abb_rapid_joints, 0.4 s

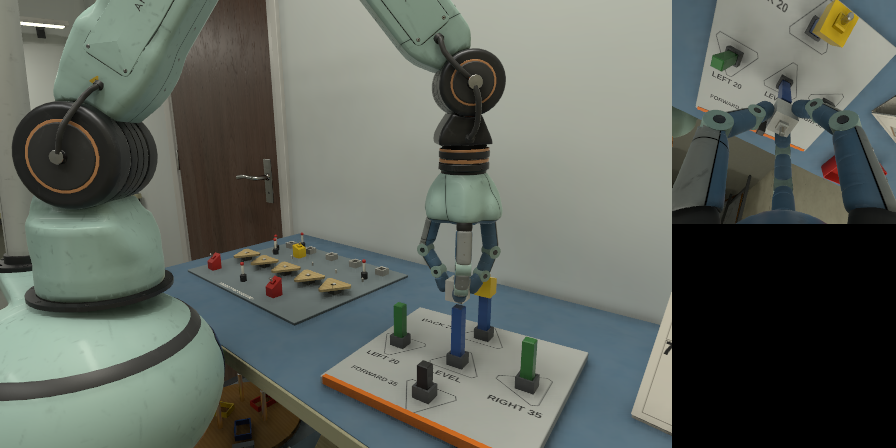R joints 43 25 114 6 38 36, 328 -302 131, 1 1 -100, 10 -99 -1, 23, tips 0 -20 147, 17 8 148, -17 8 147. Torso joints 322. Base. Camera -153 -591 348, 66 72 -23, 73 -68 -4
MoveAbsJ [43.1,25.1,114.3,6.0,38.1,36.4], vmax, fine, tool0;
g_MoveTo 22.8;
Set_thumb [0.0,-20.1,147.1];
Set_index [17.3,7.9,147.7];
Set_middle [-17.2,8.2,147.3];
Set_torso [321.6];
Set_base [0.0,0.0,0.0];

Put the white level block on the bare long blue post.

MoveAbsJ [42.8,25.5,114.4,5.6,37.3,37.1], vmax, fine, tool0;
g_MoveTo 8.2;
Set_thumb [0.0,-15.6,145.3];
Set_index [-0.4,1.8,139.0];
Set_middle [-1.2,3.9,140.1];
